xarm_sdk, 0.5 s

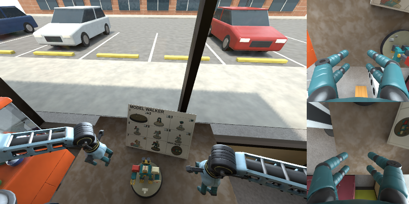R 313 -167 1013, 0 0 -100, 99 10 0, 44, tips 18 -30 131, 19 30 131, -19 30 131, -19 -30 131. L 310 306 1014, -1 0 -100, 12 -99 0, 42, tips 19 29 131, 19 -29 131, -19 -28 131, -19 28 131. Base. Head 11 42. Camera 135 17 1599, 73 14 -67, 19 -98 0
right.set_servo_cartesian([313.4, -167.2, 1012.6, 180.0, 0.1, 96.0])
right.set_gripper_position(336)
right.move_thumb(18.4, -30.0, 130.8)
right.move_index(18.6, 30.3, 131.0)
right.move_middle(-18.6, 29.6, 131.1)
right.move_ring(-18.6, -29.6, 130.7)
left.set_servo_cartesian([309.6, 305.9, 1014.2, 179.9, 0.6, 7.0])
left.set_gripper_position(317)
left.move_thumb(19.0, 28.8, 130.9)
left.move_index(18.6, -29.1, 131.1)
left.move_middle(-18.6, -28.1, 130.8)
left.move_ring(-18.6, 28.4, 131.2)
base.move(0.0, 0.0, 0.0)
head.move(10.7, 41.8)

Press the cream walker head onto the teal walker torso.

right.set_servo_cartesian([313.5, -167.3, 1012.5, 180.0, 0.1, 96.0])
right.set_gripper_position(333)
right.move_thumb(18.4, -29.8, 130.8)
right.move_index(18.6, 30.1, 131.0)
right.move_middle(-18.6, 30.0, 131.1)
right.move_ring(-18.6, -29.1, 130.4)
left.set_servo_cartesian([311.8, 322.5, 1008.6, 180.0, 0.5, 7.1])
left.set_gripper_position(318)
left.move_index(18.6, -29.1, 131.0)
left.move_middle(-18.6, -27.5, 130.7)
left.move_ring(-18.6, 28.1, 131.3)
base.move(0.0, 0.1, 0.0)
head.move(10.6, 41.8)
